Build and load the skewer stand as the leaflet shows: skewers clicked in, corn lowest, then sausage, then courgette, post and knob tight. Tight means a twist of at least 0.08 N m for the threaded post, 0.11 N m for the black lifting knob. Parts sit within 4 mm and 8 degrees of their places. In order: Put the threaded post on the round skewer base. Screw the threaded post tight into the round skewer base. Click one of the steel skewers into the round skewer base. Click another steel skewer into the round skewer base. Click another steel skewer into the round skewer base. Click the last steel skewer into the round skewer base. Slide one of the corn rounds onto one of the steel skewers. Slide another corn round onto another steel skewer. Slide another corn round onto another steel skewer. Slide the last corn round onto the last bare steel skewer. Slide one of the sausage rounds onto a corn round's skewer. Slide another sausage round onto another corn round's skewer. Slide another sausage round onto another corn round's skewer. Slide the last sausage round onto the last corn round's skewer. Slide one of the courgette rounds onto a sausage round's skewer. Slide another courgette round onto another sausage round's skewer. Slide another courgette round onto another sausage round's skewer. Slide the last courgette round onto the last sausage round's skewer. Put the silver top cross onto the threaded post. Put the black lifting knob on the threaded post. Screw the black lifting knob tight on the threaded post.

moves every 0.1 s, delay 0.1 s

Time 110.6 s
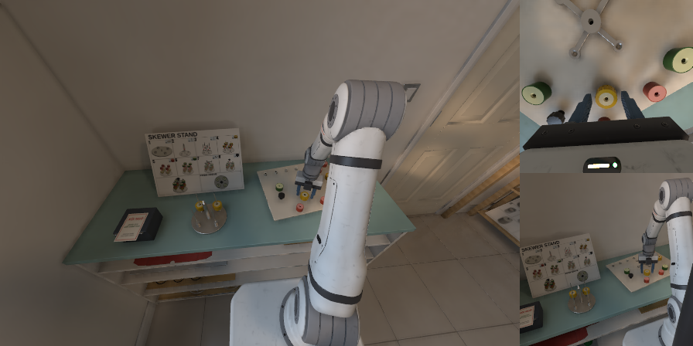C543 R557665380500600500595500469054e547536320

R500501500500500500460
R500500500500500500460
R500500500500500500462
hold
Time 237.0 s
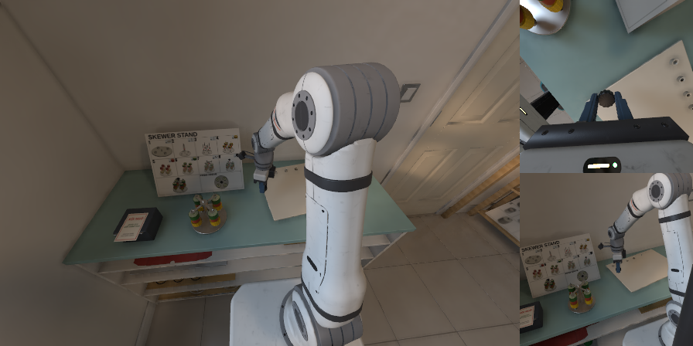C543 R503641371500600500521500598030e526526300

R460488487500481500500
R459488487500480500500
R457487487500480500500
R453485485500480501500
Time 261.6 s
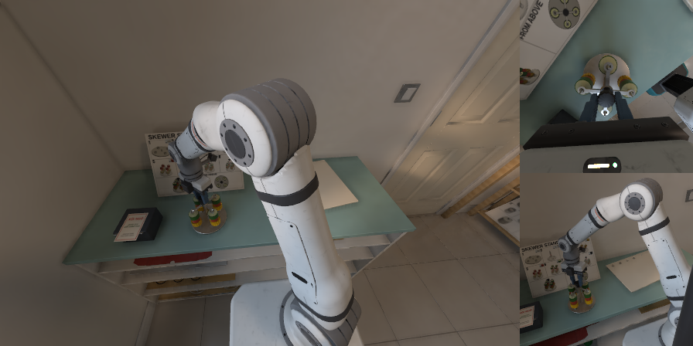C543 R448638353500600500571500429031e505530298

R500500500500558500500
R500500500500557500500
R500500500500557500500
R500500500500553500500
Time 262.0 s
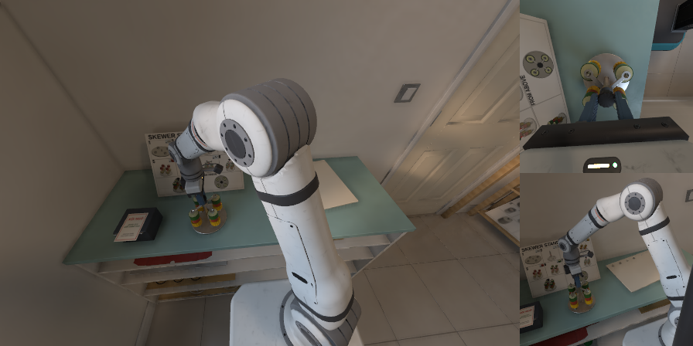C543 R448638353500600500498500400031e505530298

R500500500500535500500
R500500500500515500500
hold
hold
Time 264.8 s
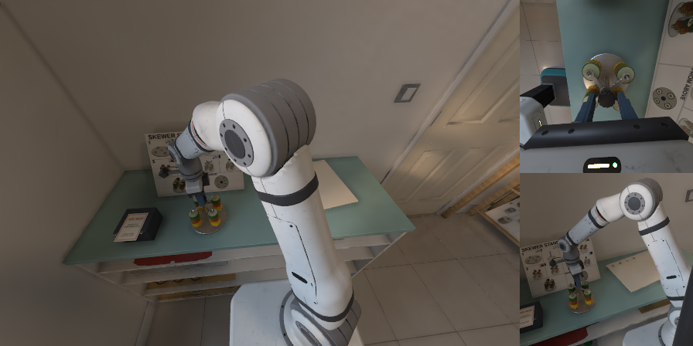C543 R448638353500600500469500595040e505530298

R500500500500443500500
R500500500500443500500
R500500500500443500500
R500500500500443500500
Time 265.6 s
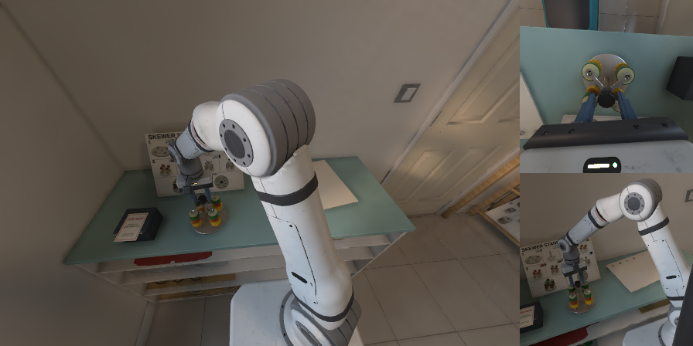C543 R448638354501600500405501468037e505530298

R500499500500497501500
hold
hold
hold
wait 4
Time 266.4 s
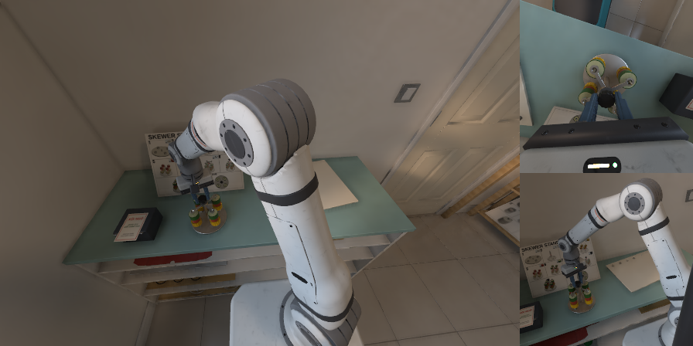C543 R448638353500600500411500455030e505530298

hold
R500498500500521500500
R500498500500543500500
R500498500500554500500
R500498500500554500500
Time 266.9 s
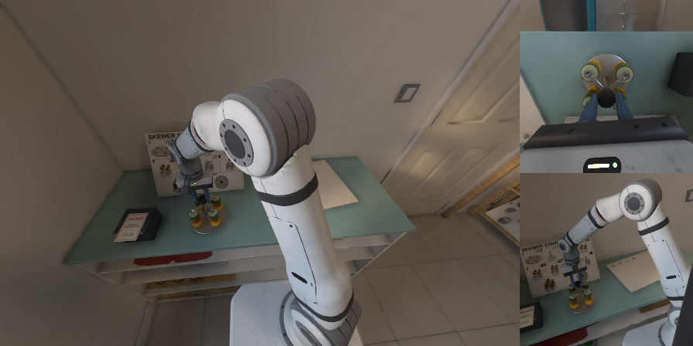C543 R448638353500600500400500491030e505530298

R500498500500555500500
R500499500500555500500
R500499500501555500500
R500499500501555500500
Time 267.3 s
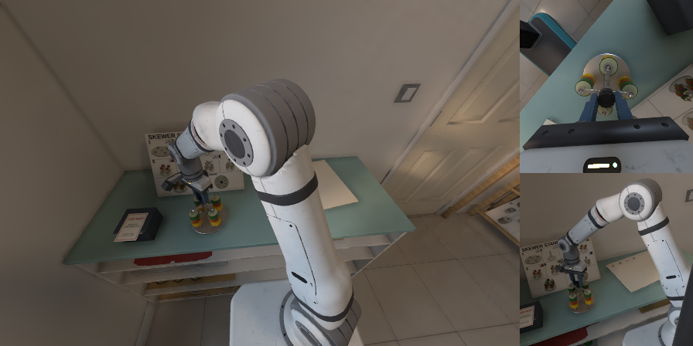C543 R448638353500600499422501562030e505530298

R500499500500555500500
R501499500500555500500
R501499500501555500500
R501499500501555500500
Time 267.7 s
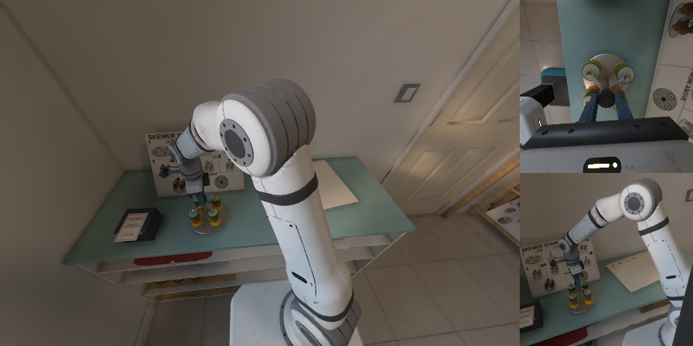C543 R448638353500600500487500599030e505530298

R500499500500554500500
R500499500500554500500
R501499500500555499500
R501499500500555499500
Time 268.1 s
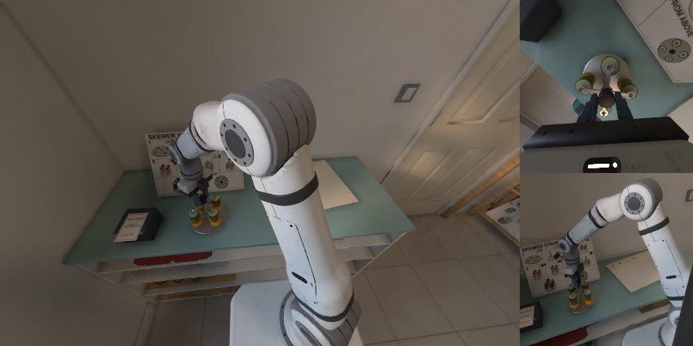C543 R448638353500600500567500575030e505530298

R501499500500555499500
R501499499500555499500
R501499499500555499500
R501499499500555499500
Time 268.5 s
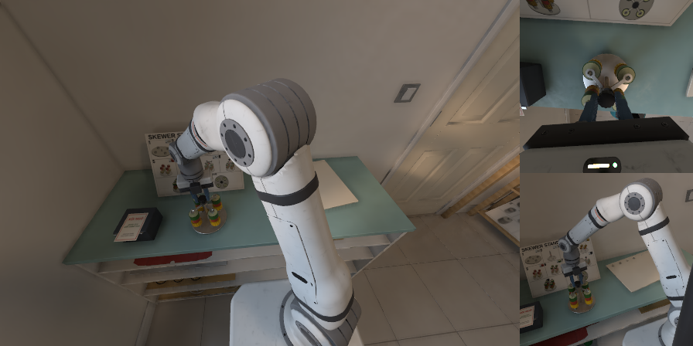C543 R448638353500600500600500507030e505530298

R501499499500555499500
R500499499500553500500
R500499500500544500500
R500499500499533500500
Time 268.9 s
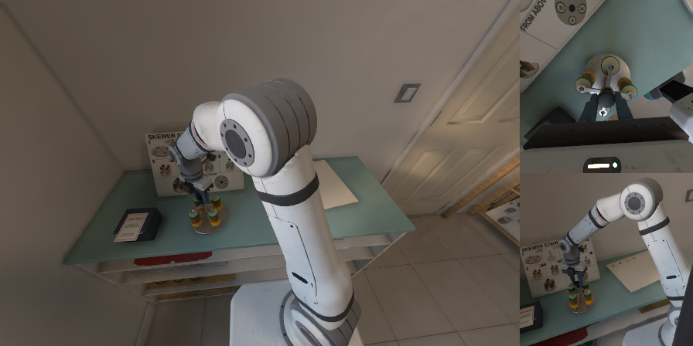C543 R448638353500600501580500440030e505530298

R500499500499527500500
R500499499500526500500
R500499499500527500500
R500499499499527500500
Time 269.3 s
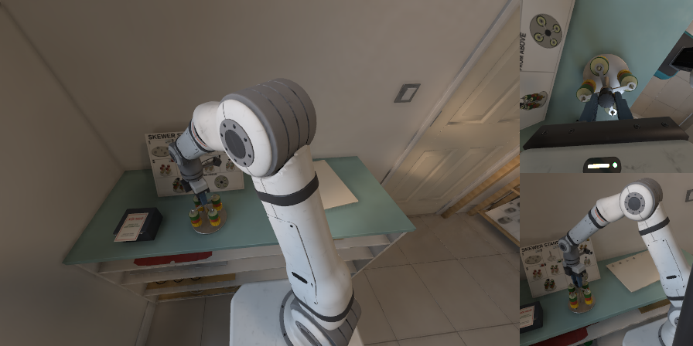C543 R448638353500600501552501415030e505530298

R500499500499527500500
R500499499500525500500
R500499499500516500500
hold
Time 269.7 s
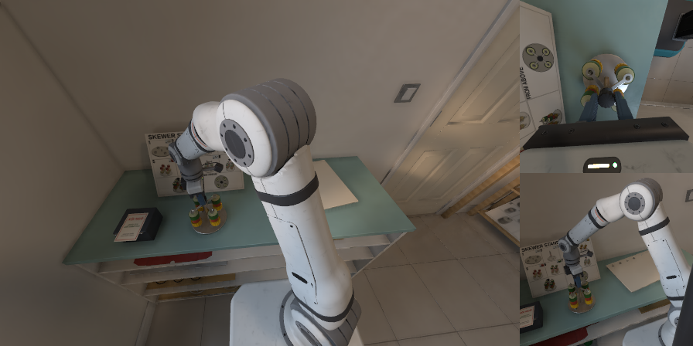C543 R448638353500600501523501403030e505530298

hold
R500499500499501500515
R500499500499501500512
hold
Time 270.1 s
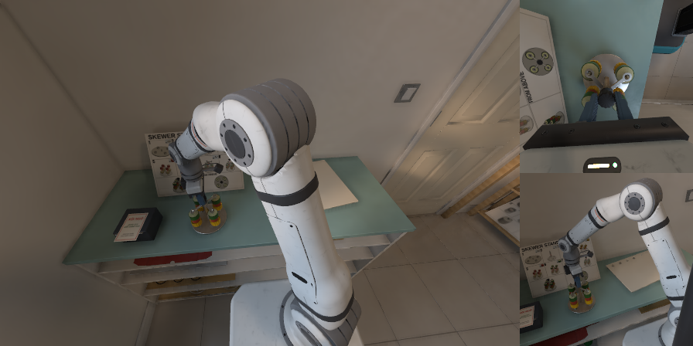C543 R448638353500600500522500402034e505530298

hold
R500498500
R500491500
R500480499500500500538
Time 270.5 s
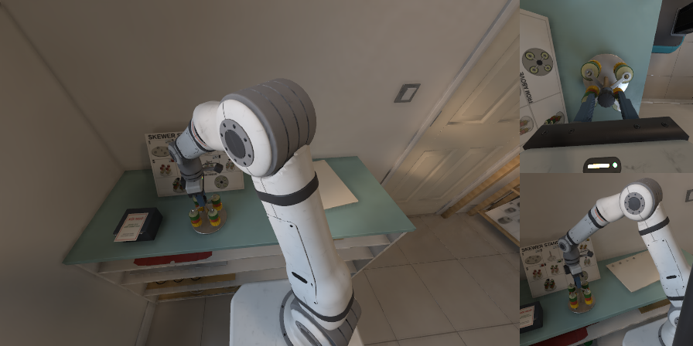C543 R448637353500600500522500402042e505530298

R501467499
R503457497
R511455490
R519459482
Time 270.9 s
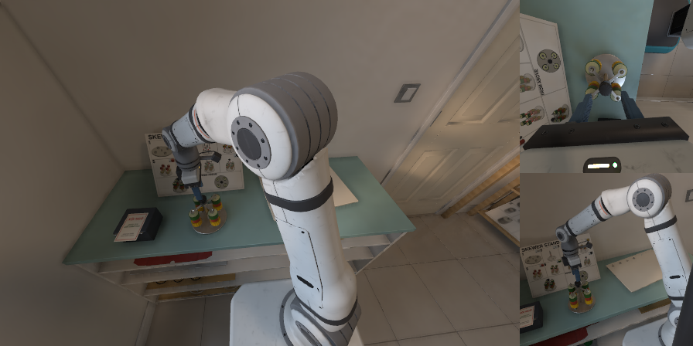C543 R449623352500600500522500402057e509528294

R527467474
R530475471
R528482472
R524487477
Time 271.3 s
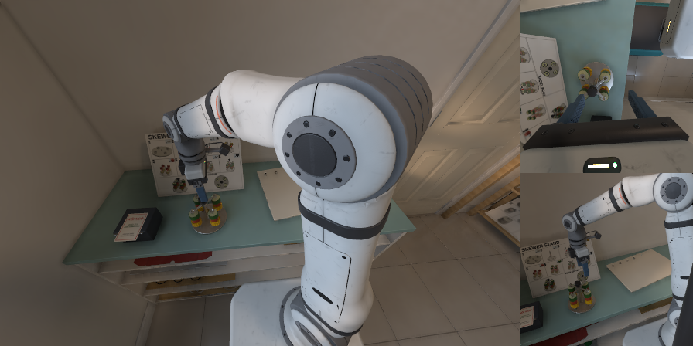C543 R459611342500600500522500402080e521522283

R517491484
R511494489
R506497494
R502499498
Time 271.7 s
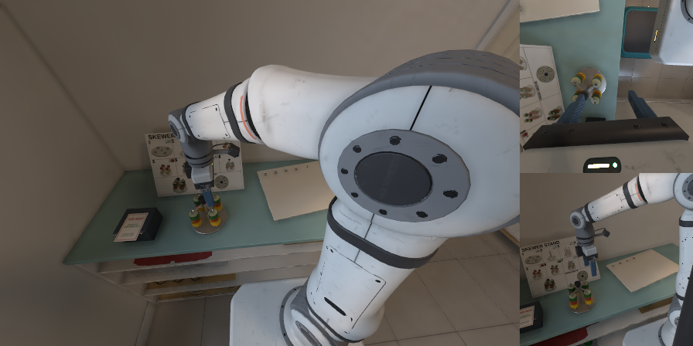C543 R466607336500600500522500402080e529520275

hold
hold
hold
hold
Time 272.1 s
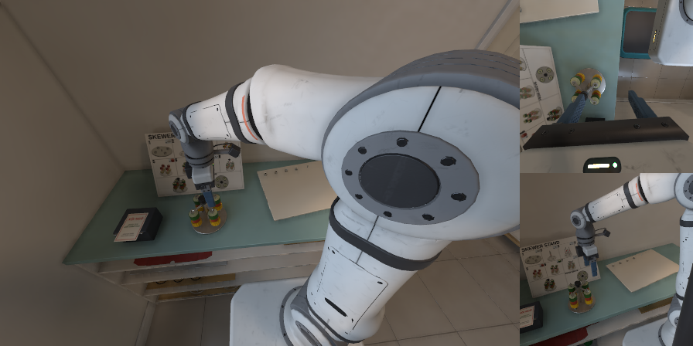C543 R466607336500600500522500402080e530520274

hold
hold
hold
hold
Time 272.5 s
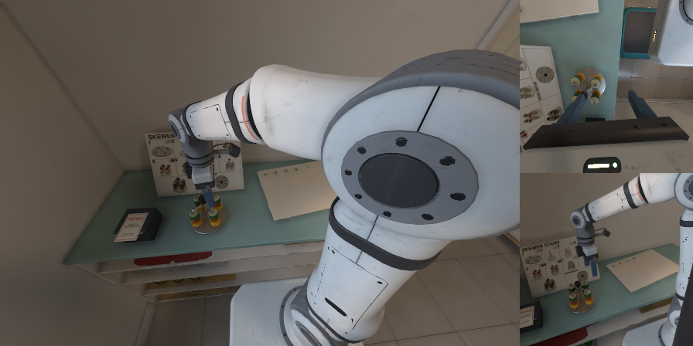C543 R466607336500600500522500402080e530520274

hold
hold
hold
hold
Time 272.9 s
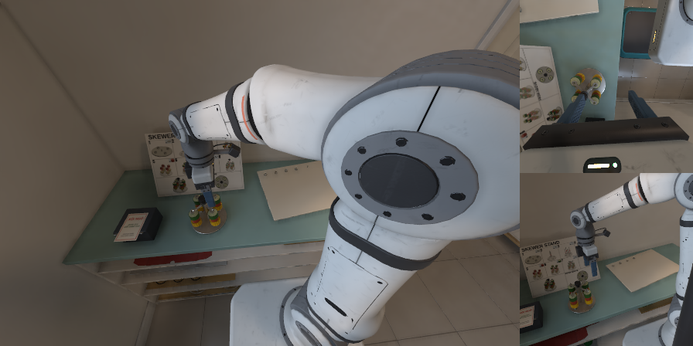C543 R466607336500600500522500402080e530520274

done
